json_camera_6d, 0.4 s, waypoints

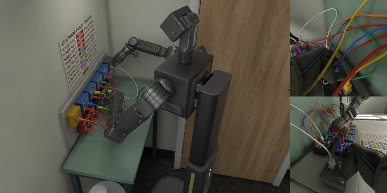R -215 -216 1803, -74 44 52, -21 58 -79, 9, tips 14 24 90, 14 55 91, 6 37 62, -8 34 55, -18 33 49. L -259 47 1688, -73 48 49, -24 48 -84, 2, tips 15 -29 90, 15 -49 92, 5 -37 58, -8 -34 52, -17 -33 47. Base. Camera 1975, 0 -80 -60
{"right": {"position": [-0.215, -0.216, 1.803], "rotation": [0.643, 0.688, 0.337, -0.209, 0.581, -0.787], "gripper": 0.009, "thumb": [0.014, 0.024, 0.090], "index": [0.014, 0.055, 0.091], "middle": [0.006, 0.037, 0.062], "ring": [-0.008, 0.034, 0.055], "little": [-0.018, 0.033, 0.049]}, "left": {"position": [-0.259, 0.047, 1.688], "rotation": [0.640, 0.733, 0.231, -0.244, 0.479, -0.843], "gripper": 0.002, "thumb": [0.015, -0.029, 0.090], "index": [0.015, -0.049, 0.092], "middle": [0.005, -0.037, 0.058], "ring": [-0.008, -0.034, 0.052], "little": [-0.017, -0.033, 0.047]}, "base": [0.000, 0.000, 0.000]}

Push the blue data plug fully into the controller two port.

{"right": {"position": [-0.216, -0.216, 1.803], "rotation": [0.644, 0.687, 0.336, -0.209, 0.581, -0.786], "gripper": 0.009, "thumb": [0.015, 0.024, 0.090], "index": [0.015, 0.055, 0.091], "middle": [0.006, 0.037, 0.062], "ring": [-0.008, 0.034, 0.055], "little": [-0.018, 0.033, 0.049]}, "left": {"position": [-0.269, 0.048, 1.689], "rotation": [0.642, 0.732, 0.227, -0.253, 0.483, -0.838], "gripper": 0.000, "thumb": [0.017, -0.044, 0.081], "index": [0.019, -0.033, 0.081], "middle": [0.005, -0.037, 0.055], "ring": [-0.008, -0.034, 0.049], "little": [-0.018, -0.033, 0.044]}, "base": [0.000, 0.000, 0.000]}
